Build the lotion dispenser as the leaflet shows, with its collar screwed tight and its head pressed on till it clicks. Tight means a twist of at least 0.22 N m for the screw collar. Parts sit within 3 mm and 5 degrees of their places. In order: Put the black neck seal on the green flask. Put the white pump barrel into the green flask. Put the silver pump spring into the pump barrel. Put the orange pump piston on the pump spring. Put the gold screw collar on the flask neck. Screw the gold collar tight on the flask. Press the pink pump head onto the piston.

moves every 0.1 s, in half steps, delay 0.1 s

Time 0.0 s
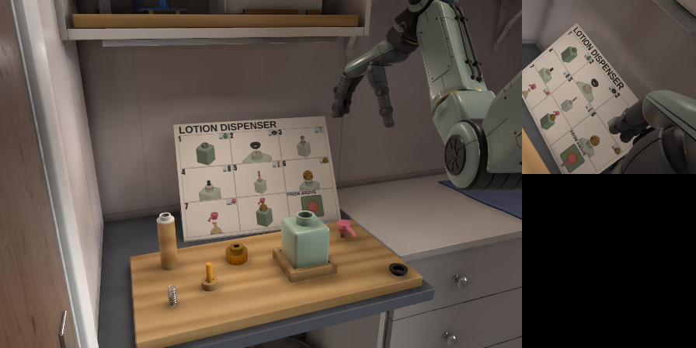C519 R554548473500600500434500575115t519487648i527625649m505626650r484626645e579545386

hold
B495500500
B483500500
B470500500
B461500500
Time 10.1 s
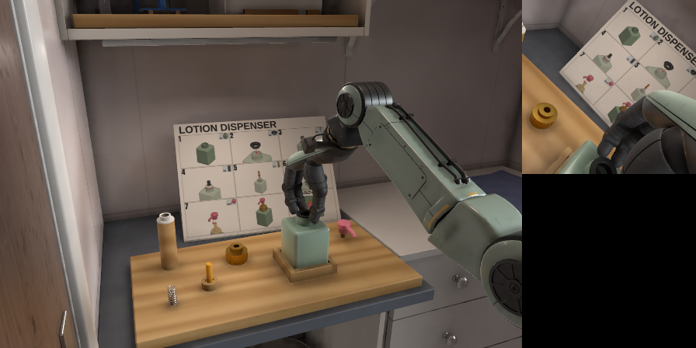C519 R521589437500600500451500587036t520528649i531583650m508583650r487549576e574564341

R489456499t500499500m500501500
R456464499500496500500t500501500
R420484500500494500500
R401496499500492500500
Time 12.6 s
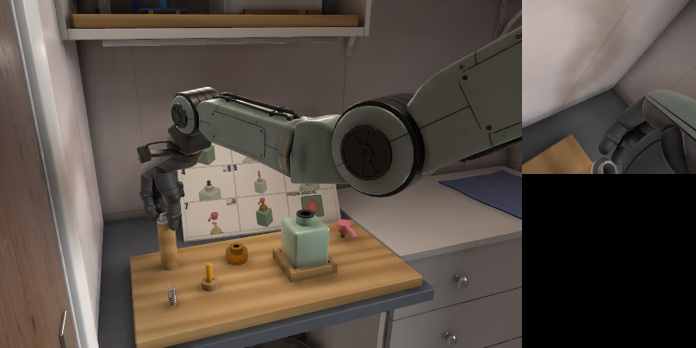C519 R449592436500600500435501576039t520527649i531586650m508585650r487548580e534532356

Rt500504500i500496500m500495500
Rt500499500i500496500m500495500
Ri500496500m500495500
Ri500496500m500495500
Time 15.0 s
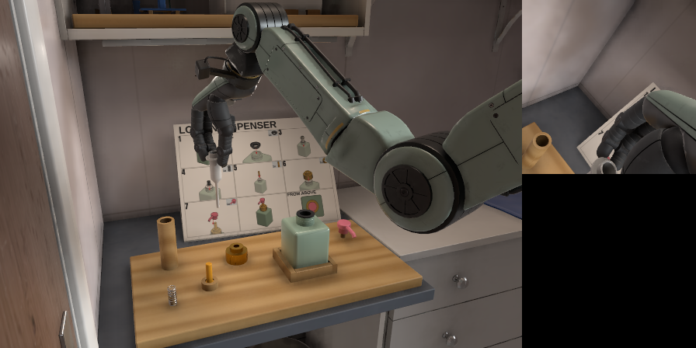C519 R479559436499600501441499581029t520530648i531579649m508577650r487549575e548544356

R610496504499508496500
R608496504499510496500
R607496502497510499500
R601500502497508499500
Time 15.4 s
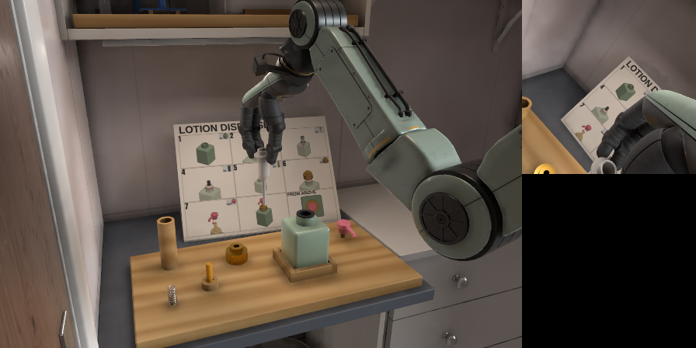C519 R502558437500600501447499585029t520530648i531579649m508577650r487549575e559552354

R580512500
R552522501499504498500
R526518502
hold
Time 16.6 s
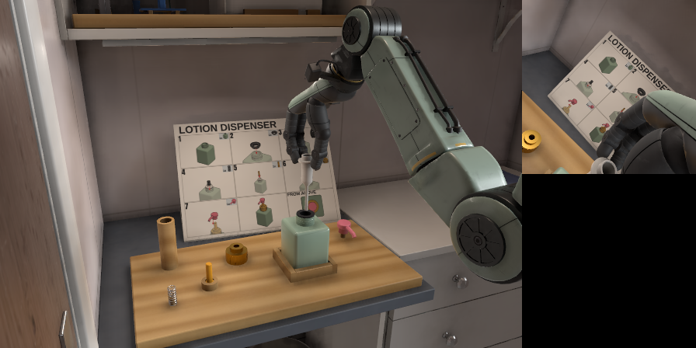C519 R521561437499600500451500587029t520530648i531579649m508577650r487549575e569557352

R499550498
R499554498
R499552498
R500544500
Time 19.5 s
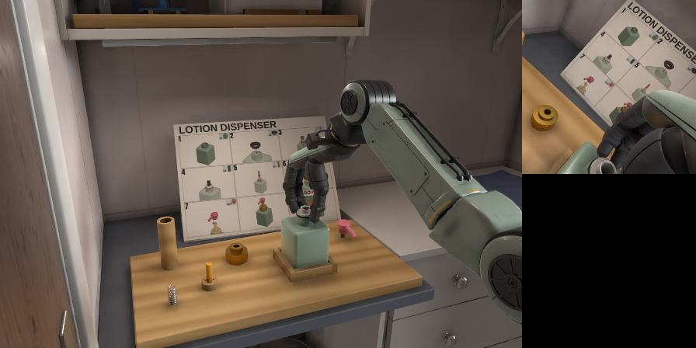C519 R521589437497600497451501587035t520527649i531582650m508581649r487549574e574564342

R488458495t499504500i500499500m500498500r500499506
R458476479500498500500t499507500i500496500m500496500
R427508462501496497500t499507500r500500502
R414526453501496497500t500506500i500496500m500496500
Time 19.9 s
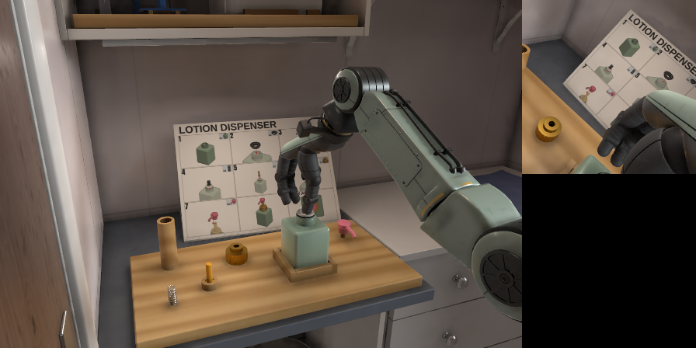C519 R515584434497600498450501587033t519529649i531582650m508582650r487548580e572563343

R410530452502496499500t500501499i500499500m500499500
R412530452500494500500t500503499m500499500r500500499
R414528453500494500500t500501500i500500501m500499500r500500501
R415528455502496499500t500499500i500501500m500500501r500500501
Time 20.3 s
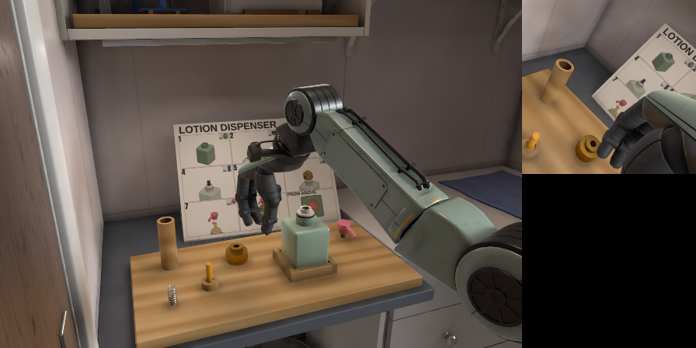C519 R495590424499600498447501585028t519533648i531580650m508580650r487548579e565563338

R412528454502496499500t500501500i500499500m500499500r500500498
R412528452503494501500t500500501i500498500m500499500r500500499
R412528454503494501500t500501500i500499500
R415530455t500502500i500498500m500498500r500500499
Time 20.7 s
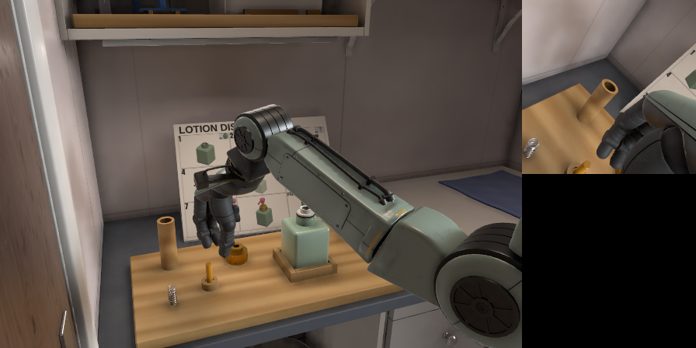C519 R476597413500600499444500583026t519533649i531579650m508579650r487548579e558562334

R417530456500496500500t500501500r500500501
R432538464m500499500
R452546475503496501500
R477548488
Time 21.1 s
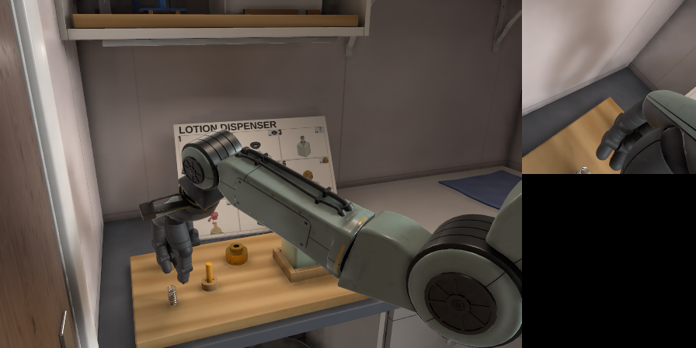C519 R460605405501600500442501581024t520534649i531578650m508578650r487548579e550559332

R495542497501500502500
R503526501
hold
hold
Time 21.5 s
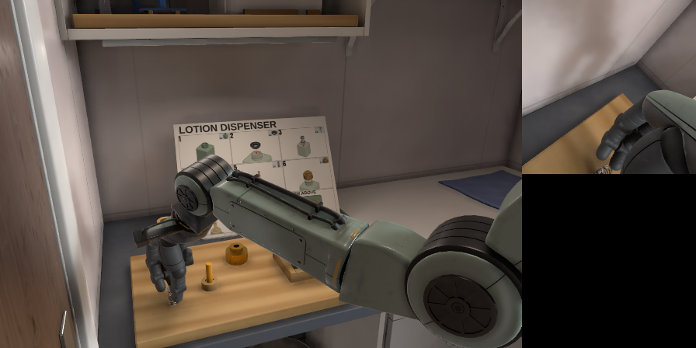C519 R458612404500600500441500581024t520534649i531578650m508578650r487548580e549559331

hold
Rt500504500i500497500m500497500
Rt500505500i500495500m500495500
Rt500505500i500495500m500495500
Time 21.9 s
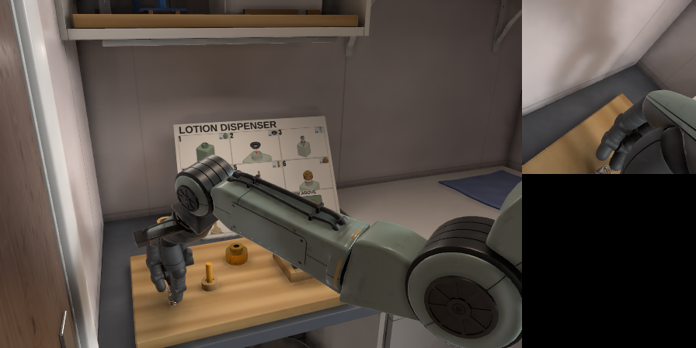C519 R458612404500600500441500581021t520536649i531576650m508576650r487548580e549559331

Rt500505500i500495500m500495500
Rt500505500i500495500m500495500
Rt500505500i500495500m500495500
Rt500505500i500495500m500495500
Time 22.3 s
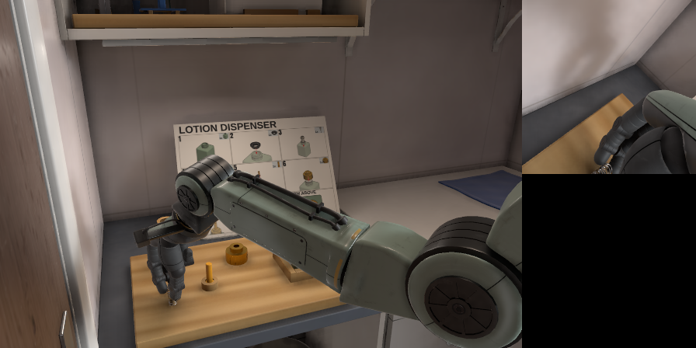C519 R458612404500600500441500581009t520542649i531570650m508570650r487548580e549559331

Rt500501500i500499500m500499500
Rt500505498i499498499m500499499r500500499
Ri499499499r500500497
Rt500507498i499497499m500496499r500500496
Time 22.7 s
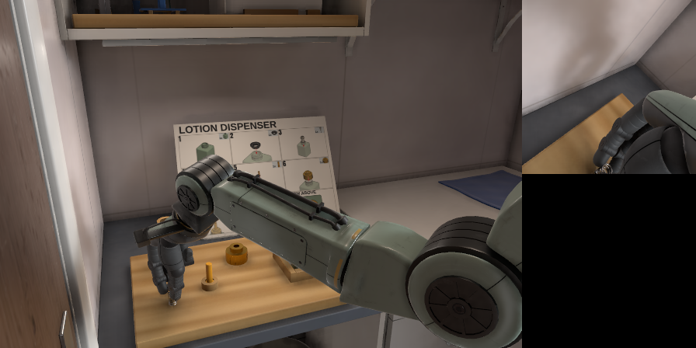C519 R458612404500600500441500581006t520543649i531569650m508569650r487548579e549559331

Ri500496499
Rt500505499r500501497
hold
hold
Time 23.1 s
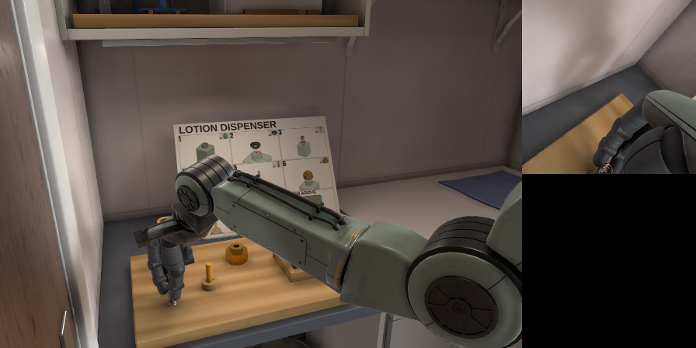C519 R458612404500600500441500581005t519543649i531568650m508568651r487549575e549559331

R500482500
R504462501
R523448512
R545444524500502500500
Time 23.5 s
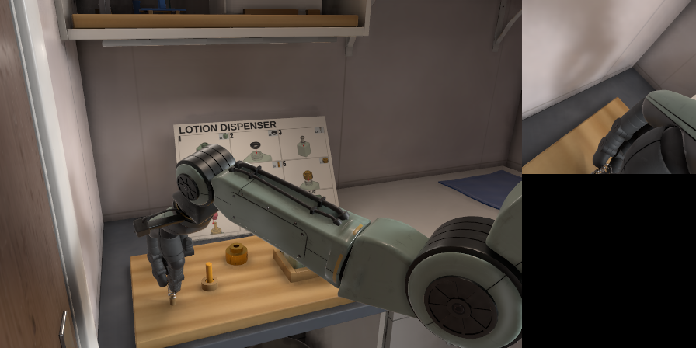C519 R459606404500600500441500581005t519543649i531567650m508568651r487549574e549559331

R565448534498504501500
R578456541497504499500
R583458544499504498500
R583458544499504498500
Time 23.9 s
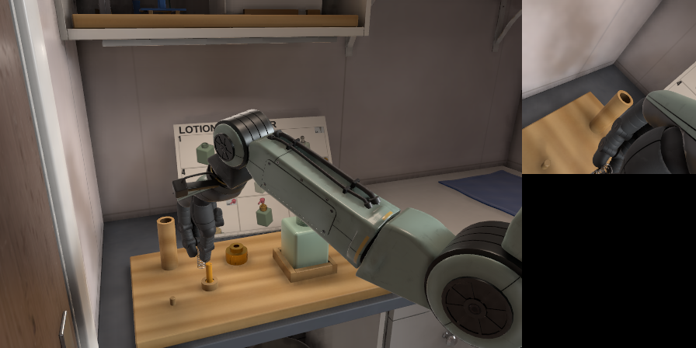C519 R473595412499600500443500582005t519543649i531567650m508568651r487549574e555561333

R584460543497504499500
R585458545497506499500
R583456545
R583456544500504500500
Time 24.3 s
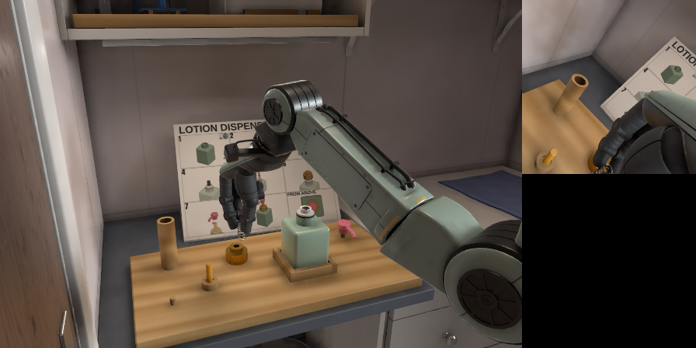C519 R492586422499600499446500584005t519543649i531567650m508568651r487549574e562562337

R583458544500504500500
R583458544499506498500t501506499i499498500m500497498r500500499
R581460544
R578468541499504498500
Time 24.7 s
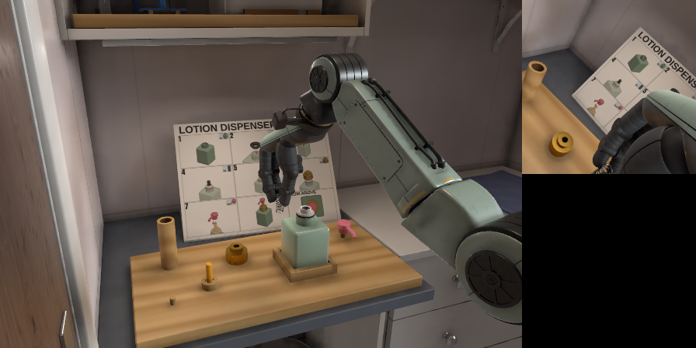C519 R510577431499600500449500586005t520543649i531568650m508568650r487549574e567562342

R559496530
R533520517500502500500
R513522507
R503508501
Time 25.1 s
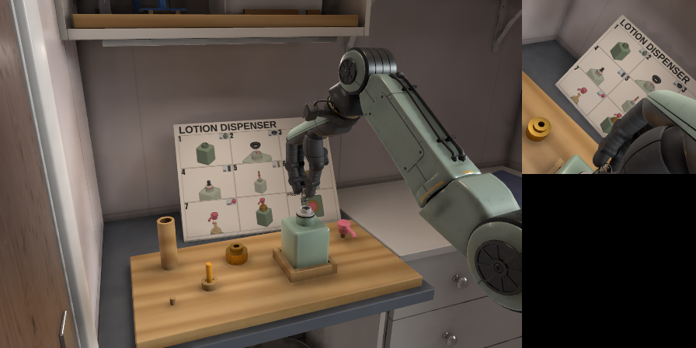C519 R521577437499600499451500587005t520543649i531568651m509568650r487549573e572561345

hold
hold
R502504499498500501500
R504510499497500503500
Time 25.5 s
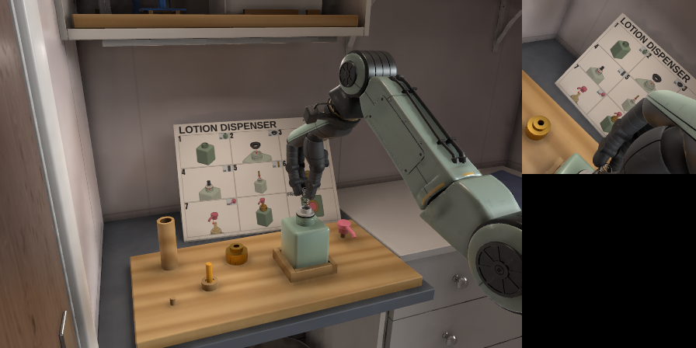C519 R521577437499600499451500587005t520543649i531568651m509568650r487549573e572561345

R502516499
R500522500
R500524500
R500522500
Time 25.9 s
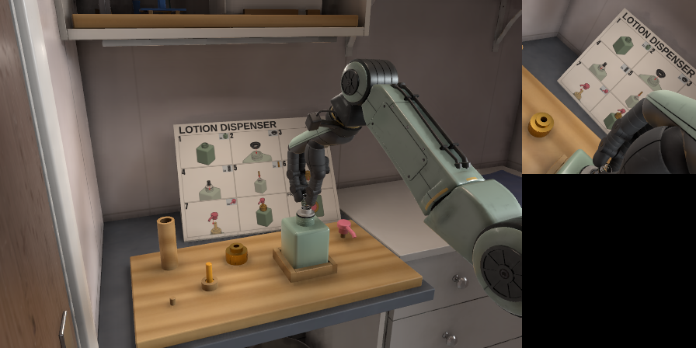C519 R521581437498600498451501587005t520543649i531568651m509568650r487549573e573562344

R500514500
hold
hold
Rt500503499i500498499m500499500
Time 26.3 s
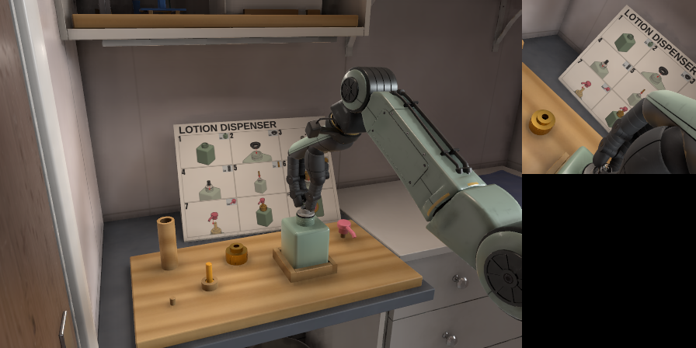C519 R521583437498600498451501587005t520543649i531568651m509568650r487549573e574563343

R500502500500502500500t499500500i500499500m500499500
Rt500499500i500501500m500501500
hold
Rt500499500i500502500m500502500
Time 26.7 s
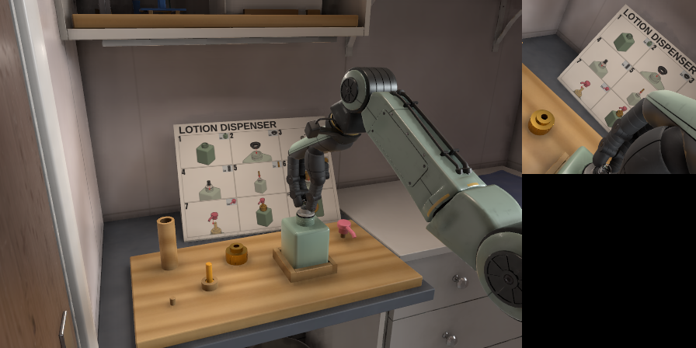C519 R521584437498600498452501587007t520541650i531568651m508568649r487549573e574563343

Ri500502500m500502500
Rt500495500i500506500m500507501
R498496501t500493499i499508499m500512501r500499503
R493474498500498500500t500495499m500513501r500499505
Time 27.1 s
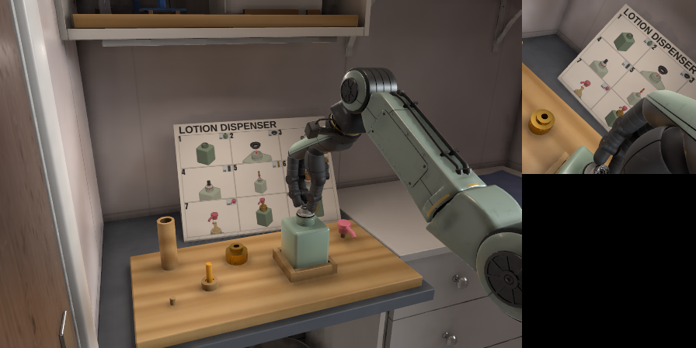C519 R521584437498600498452501587013t520539650i531572651m508571649r487549573e574563343

R483460493i500503499m500507500r500499505
R452486481500498500500m500499500
R423524467499496498500i500499500m500496500r500500502
R408544461501496497500
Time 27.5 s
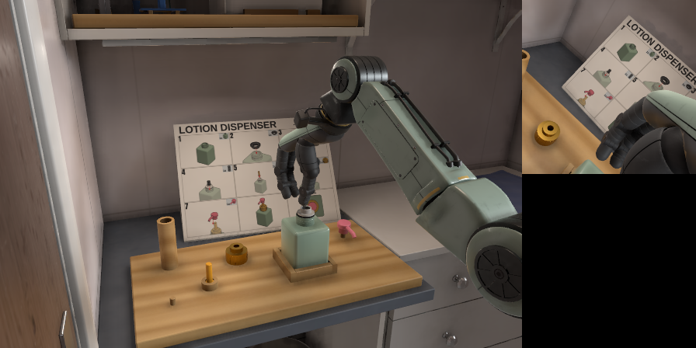C519 R514580434498600498450501587024t520535649i531577649m508579650r487548579e571562344

R407546462502496499500
R408546461502496499500
R408544461502496499500
R408544461503496501500
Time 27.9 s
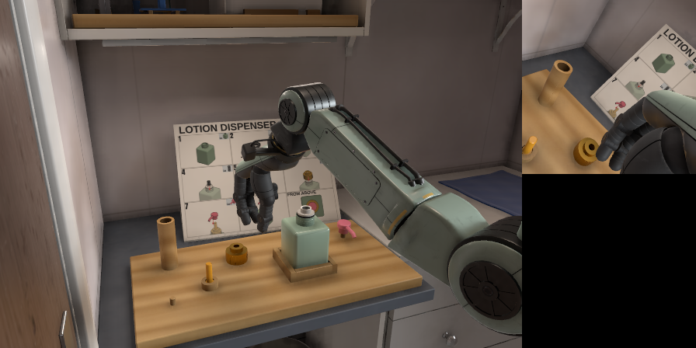C519 R494590425500600499447501585022t520535649i531576650m508577650r487548580e564562339

R411548463503496501500
R425554469
R445556477503498501500
R474554489
